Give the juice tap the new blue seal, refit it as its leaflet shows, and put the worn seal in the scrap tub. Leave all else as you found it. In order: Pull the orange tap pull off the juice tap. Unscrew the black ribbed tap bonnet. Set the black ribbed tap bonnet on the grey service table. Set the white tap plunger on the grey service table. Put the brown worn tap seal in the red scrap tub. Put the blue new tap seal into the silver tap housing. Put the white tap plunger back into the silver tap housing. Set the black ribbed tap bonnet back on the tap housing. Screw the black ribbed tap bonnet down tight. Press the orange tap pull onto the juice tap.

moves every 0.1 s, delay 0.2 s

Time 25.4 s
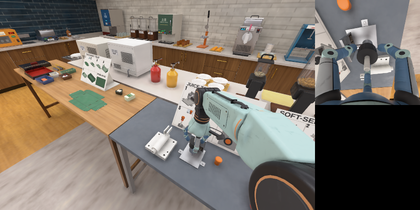C536 R542624344500600500400500494058t500463646i532518647m468518646e543543258

R500500500500557501500
R501500500500557500500
R500500500500557500500
R500500500500556500500
R500500500500556500500
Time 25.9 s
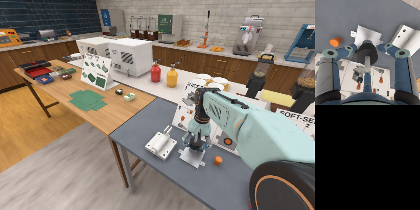C536 R542624344500600500457500590058t500463646i532518647m468519646e543543258

R500500500500557500500
R500500500500557501500
R500500500500557501500
R500500500500556500500
R500500500500557500500
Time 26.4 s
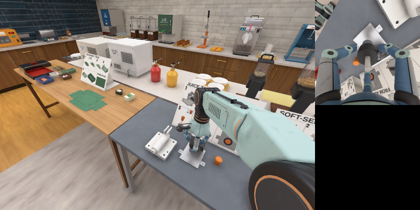C536 R542624344500600500558500582058t500463646i532518647m468519646e543543259

R500500500500556500500
R500500500500556500500
R499500500500557500500
R499500500500558500500
R500500500500557500500
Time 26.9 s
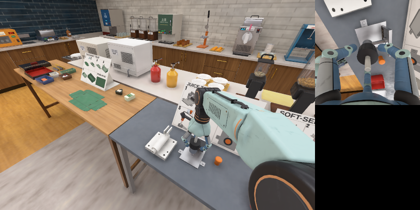C536 R542624344500600500600500500058t500463646i532518647m468519646e543543259

R501500500500554500500
R500500500500541500500
R500500500500527500500
R500500500500513500500
hold
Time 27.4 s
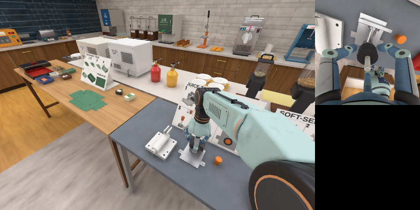C536 R542624344500600500557500418058t500463646i532518647m468519646e543543259

hold
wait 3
R500501500
hold
hold
hold
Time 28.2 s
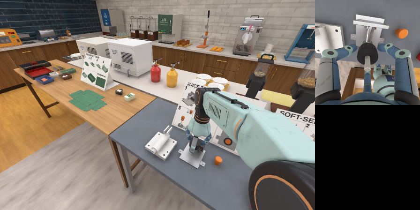C536 R542624344500600500554500416058t500463646i532518647m468519646e543543259

Rt500510500i495497500m509495500
R499500500
Rt500504500m504498500
R500500500500499500500t500499500i495497500
R500500500500496500500t500505499i494497498m506496498
R500500501500492500500t500515496i484491494m517489493
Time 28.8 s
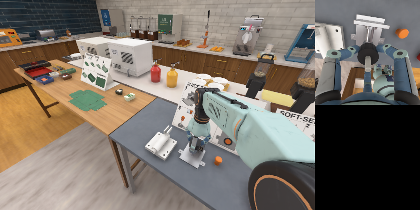C536 R542624344500600500556500417047t500468647i527516647m473516647e543543259

R500500500500483500500t500522491i475485486m527484486
R500500500500472500500t500522490i474483485m528484485
R500500500500458500500t500519492i476484487m526486487
R500500500500448500500t500518493i479485489m524488488
R500500500500444500500t500517493i480485490m524488489
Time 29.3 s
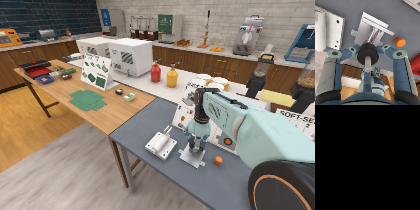C536 R541624344500600500590500456042t500472646i525516646m475514646e543544259

R500499500500443500500m523488489
R500499500501444500500
R500499500501443500500i481485490m523489489
R500499500500442500500
R500499501500444500500
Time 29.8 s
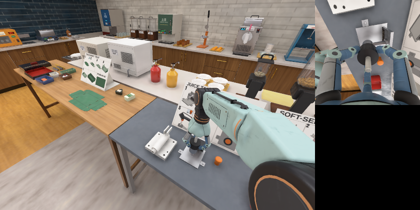C536 R542624344500600500587500549042t500472646i525516646m475514646e543543258

R499499501500443500500
R499499501500444500500
R499499501500443500500
R499498501500442500500
R499499501500443500500
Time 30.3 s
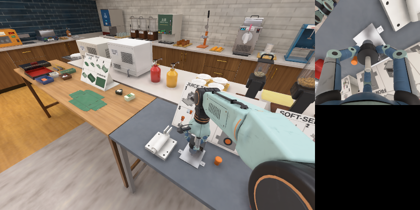C536 R542624344500600500500500600042t500471646i526516646m475514646e543543259

R499499500500444500500
R500499500500443500500i480485490m524490489
R500499500500443500500
R499498500500443500500
R499498499500444500500
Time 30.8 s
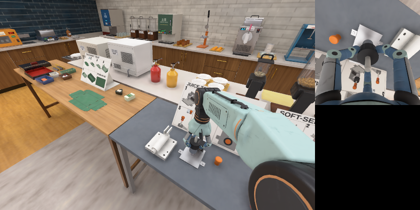C536 R542624344500600500412500547042t500471646i526515646m476515646e543543259

R499499499500443500500
R499499499500443500500
R500499499500443500500
R500499499500445500500
R500499499500458500500
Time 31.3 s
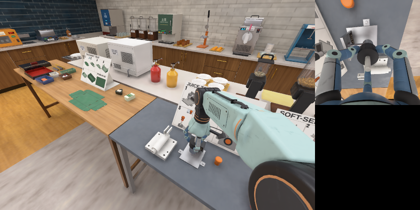C536 R542624344500600500422500437042t500471646i526515646m476515646e543543258

R500499499500473500500
R500499499500487500500
hold
hold
Rt500514495i484489493m517492493
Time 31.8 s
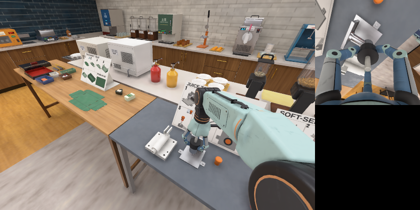C536 R542624344500600500449500414042t500471646i526515646m476515646e543543258

R500499499500501500500t500505498i494496498m506497498
R500499499500503500500t500499500i501500500m499500500
R500499499500508500500t500497500i503502500m497502500
R500499499500518500500t500496500i504503500m496503500
R500500500500529500500t500494500i505504500m494503500
R500500500500542500500i503502500
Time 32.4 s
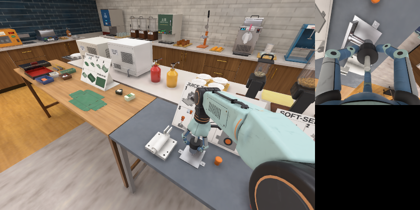C536 R541623344500600501437500422049t500467646i529516646m473517646e543543258

R500501500499552500500t500498500
R500500500499556500500
R501500500500557500500
R501500500500557500500
R500500500500558500500
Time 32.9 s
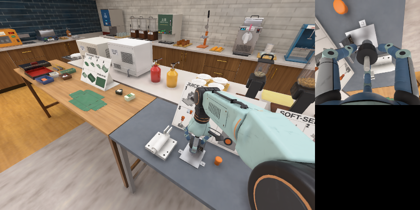C536 R542624344500600500400500504058t500463646i532519646m468519646e543543259

R500500501500557500500
R500500501500556500500
R500500500500556500500
R500500499500557500500
R500500499500558500500
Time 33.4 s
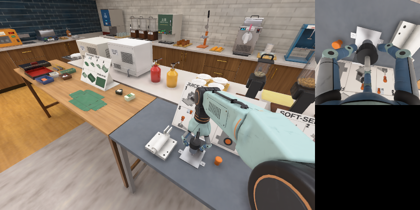C536 R542624344500600500465500594058t500463646i532519646m468519646e543544259

R500500500500558500500
R500500500500557500500
R500500500500557500500
R500500500500556500500
R500500500500557500500
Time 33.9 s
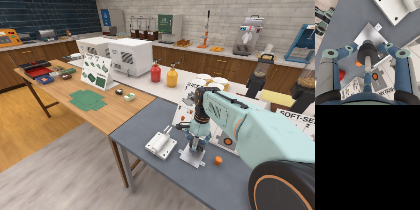C536 R542624344500600500557500582058t500463646i532519646m468519646e543543259

R500501500500557500500
R500501500501558500500
R500500500500557500500
R500499500500556500500
R500500500500556500500
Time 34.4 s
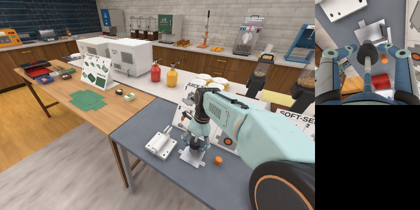C536 R542624344500600500597500478058t500463646i532519646m468519646e543543259

R499500500500554500500
R500500500500542500500
R500500500500527500500
R500500500500513500500
hold
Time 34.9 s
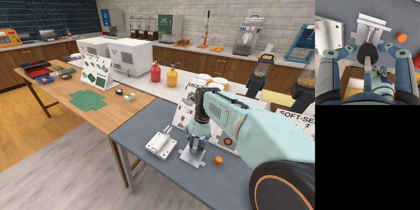C536 R542624344499600500557500418058t500463646i532519646m468519646e543543259

hold
Rt500506500i495497500m505497500
Rt500502500i497498500m503498500
Rt500509498i488493497m512493497
R499500501500499500500t500505500i496498500m504497500
R499500501500497500500i500500501m503498501
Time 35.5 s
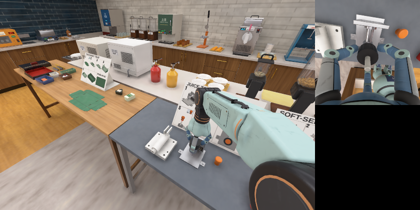C536 R542624344500600500555500416051t500467646i529517646m471517646e543543259

R500500500500493500500t500504499i492495498m507496498
R500501500500483500500t500512495i481488491m519489491
R500501500500471500500t500520491i472483485m527485485
R500500501500458500500t500519492i474484486m525486487
R500500501500449500500t500519492i474483486m526487486
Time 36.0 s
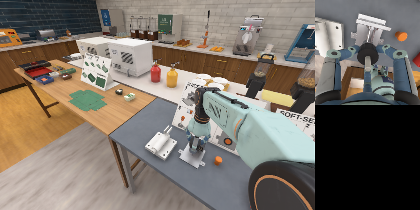C536 R541624344500600500575500434042t500471646i525516646m475514646e543544259

R500499501500444500500m527487486
R500499501500443500500t500519492
R500499500501443500500i475482486
R500499500501443500500
R500499501500444500500
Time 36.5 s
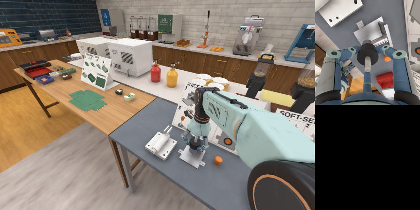C536 R542624344500600500595500530042t500471646i525516646m475514646e543543259

R500499501500442500500
R500499500500443500500
R500499500500443500500
R500499500500443500500m528488486
R500499500500443500500
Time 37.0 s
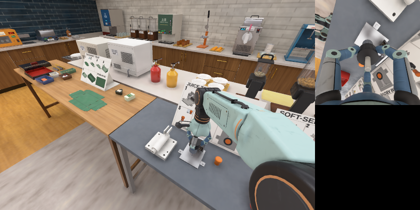C536 R542624344500600500520500598042t500471646i525515646m475514646e543543258

R499499500500443500500
R499499500500443500500
R499499500500443500500
R499499499500443500500
R499499499500443500500
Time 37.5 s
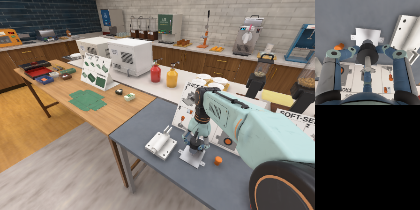C536 R542624344500600500424500565042t500471646i525515646m475514646e543543259

R499499499500443500500
R500499499500443500500
R500499499500443500500
R500499499500444500500
R500499499500447500500
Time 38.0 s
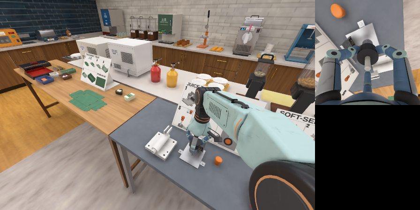C536 R542623344500600500407500464042t500471646i526515646m476514646e543543258

R500498499500458500500
R500497500500472500500
R500498500500487500500
R500500500500496500500
Rm526488487
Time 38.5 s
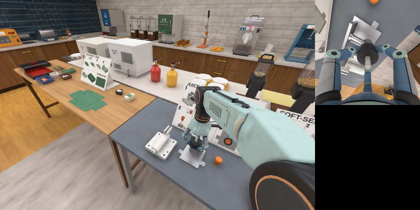C536 R542622344500600500448500415042t500471646i526515646m476515646e543543258

R500500500
R500498500
R500490500
R501480500500501500500
R500469499500509500500
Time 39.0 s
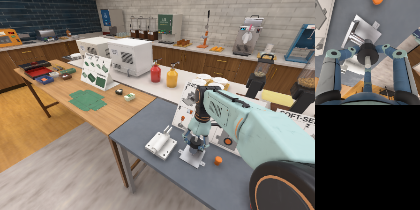C536 R542621344500600500448500414042t500471646i526515646m476515646e543543258

R501460497500518500500
R507462492500529500500
R516471485500537500500
R527493472499540500500
R536515462499540500500
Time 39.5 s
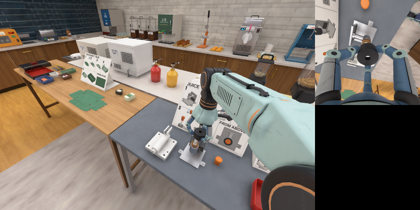C536 R547602339500600501414500449042t500471646i526515646m476515646e544537253

R540528460500541500500
R539534462500541500500
R536540464499541500500
R533545467499541500500
R528551472499541500500
